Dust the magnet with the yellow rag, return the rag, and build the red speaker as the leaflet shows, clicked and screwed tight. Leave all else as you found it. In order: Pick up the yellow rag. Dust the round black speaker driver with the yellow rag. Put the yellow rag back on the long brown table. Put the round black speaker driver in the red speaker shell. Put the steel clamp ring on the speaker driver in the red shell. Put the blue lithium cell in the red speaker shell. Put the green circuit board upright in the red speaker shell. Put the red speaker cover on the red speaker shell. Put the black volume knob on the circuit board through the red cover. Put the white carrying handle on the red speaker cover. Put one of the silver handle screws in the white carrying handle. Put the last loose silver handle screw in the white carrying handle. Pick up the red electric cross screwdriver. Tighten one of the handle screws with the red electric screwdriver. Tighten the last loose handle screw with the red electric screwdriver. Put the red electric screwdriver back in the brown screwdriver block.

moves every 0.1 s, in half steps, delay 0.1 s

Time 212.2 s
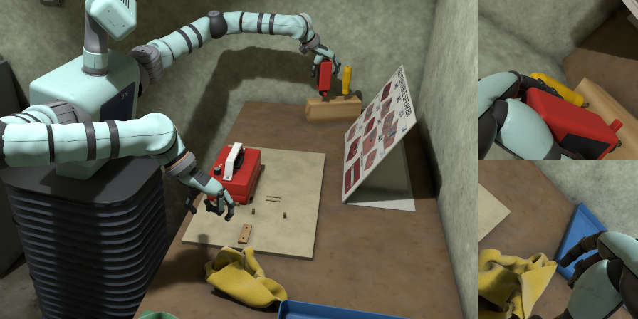C530 R485644451500600500594500467041t513502598i513576599m506536562e393591434 L577643655502599510400503491068t513501605i520421606m505421605e480600665

hold
Lt500499500
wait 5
L498496502
hold
L498496500
hold
L498492500
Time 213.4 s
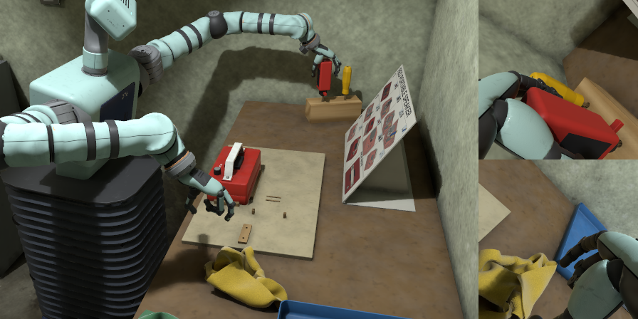C530 R485643451500600500594500467041t513502598i513576599m506536562e393591434 L578643655502599510400503491068t513501605i520420606m505420605e480600665

L498466500
L498438498
L497420495
L493412494500502500500
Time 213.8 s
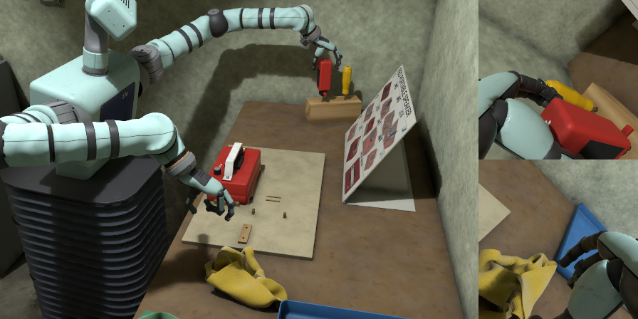C530 R485643451500600500594500467041t513502598i513576599m506536562e393591434 L578634655502599510400503491068t513501605i520420606m505420605e481599664

L483418486498504500500e501472488
L467430470498504500500
L445456449496506501500
L429480431493510503500
